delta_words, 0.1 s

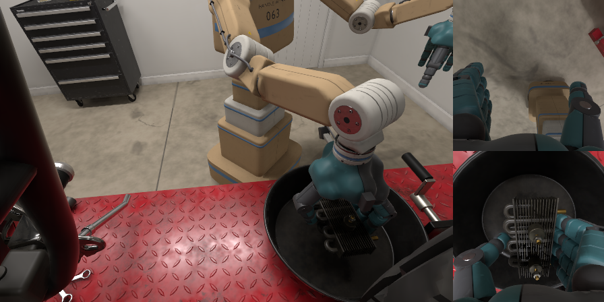R 201 465 279, 6 100 -1, 99 -6 8, 76, tips 0 -48 180, 43 53 184, 14 53 184, -14 53 184, -43 53 184. L 759 454 866, 0 100 0, -66 0 -75, 156, tips 0 97 180, 43 -93 183, 14 -93 183, -14 -93 183, -43 -93 183. Camera 559, -5 69 73, 100 8 0

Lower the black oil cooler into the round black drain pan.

R down 4 tipaway 0 close 15t500518497i500489499m500490499r500489499l500490499 L right 0
